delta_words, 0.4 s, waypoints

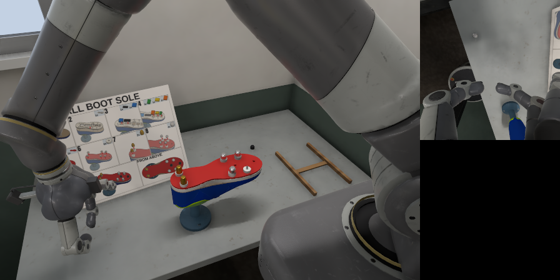R -272 524 381, 8 100 1, -10 0 99, 22, tips 0 -24 158, 30 125 157, 0 22 160, -30 125 157. Base. Camera 656, -1 59 81, 100 2 0

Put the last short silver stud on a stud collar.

R left 65 down 57 near 44 cw 10 tipleft 3t500500500i500500500m500500500r500501499 B500500500
